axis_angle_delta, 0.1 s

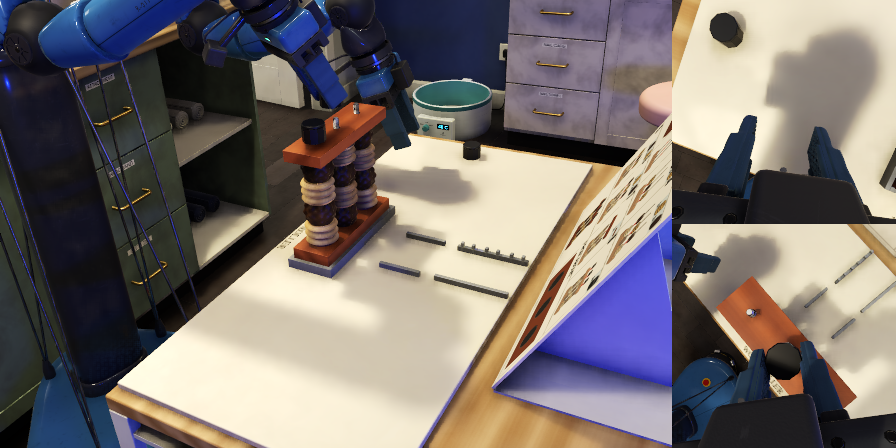R 607 118 239, 14 46 -88, 96 -27 2, 30. L 536 349 83, 27 23 -94, 45 -89 -9, 48. Base. Camera 1271 -483 559, -64 58 -50, 70 71 -7

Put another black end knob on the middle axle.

right position: -0.2 1.0 -1.1; rotation: -0.12 0.76 0.64 1.4; gripper: 0.0
left position: 1.8 5.1 -1.1; rotation: 0.06 -0.36 0.93 8.9
base: 0.0 0.0 0.0
